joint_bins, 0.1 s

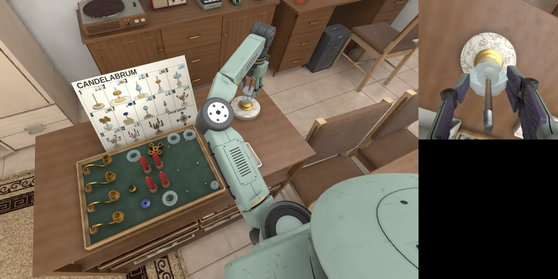R joints -17 112 89 68 70 98 10, 798 -196 131, 0 0 -100, -89 -46 0, 56. Torso joints 616. Base. Camera 211 206 763, 52 -19 -83, -32 -95 2

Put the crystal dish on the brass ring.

128 128 128 128 128 128 128 150 128 128 128 128
